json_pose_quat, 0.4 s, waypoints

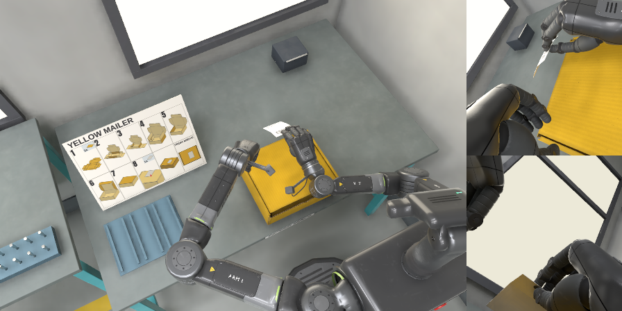R 568 -8 961, 93 0 -37, 37 0 93, 0, tips 15 41 123, 21 52 125, 4 51 125, -12 50 121, -28 49 110. L 523 147 948, -1 0 -100, -70 71 0, 30, tips 15 -25 124, 21 -69 125, 4 -69 125, -12 -70 122, -28 -72 109. Base. Camera -2 412 2112, 44 -17 -88, -43 -90 -4
{"right": {"position": [0.568, -0.008, 0.961], "rotation": [0.397, 0.587, 0.585, 0.394], "gripper": 0.000, "thumb": [0.015, 0.041, 0.123], "index": [0.021, 0.052, 0.125], "middle": [0.004, 0.051, 0.125], "ring": [-0.012, 0.050, 0.121], "little": [-0.028, 0.049, 0.110]}, "left": {"position": [0.523, 0.147, 0.948], "rotation": [0.003, 0.381, -0.925, -0.002], "gripper": 0.030, "thumb": [0.015, -0.025, 0.124], "index": [0.021, -0.069, 0.125], "middle": [0.004, -0.069, 0.125], "ring": [-0.012, -0.070, 0.122], "little": [-0.028, -0.072, 0.109]}, "base": [0.000, 0.000, 0.000]}

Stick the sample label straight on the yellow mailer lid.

{"right": {"position": [0.566, -0.006, 0.963], "rotation": [0.397, 0.587, 0.585, 0.395], "thumb": [0.016, 0.053, 0.118], "index": [0.020, 0.043, 0.121], "middle": [0.005, 0.045, 0.122]}, "left": {"position": [0.520, 0.148, 0.949], "rotation": [0.002, 0.381, -0.925, -0.001], "thumb": [0.015, -0.024, 0.124], "index": [0.021, -0.070, 0.126]}, "base": [-0.093, 0.023, -0.002]}
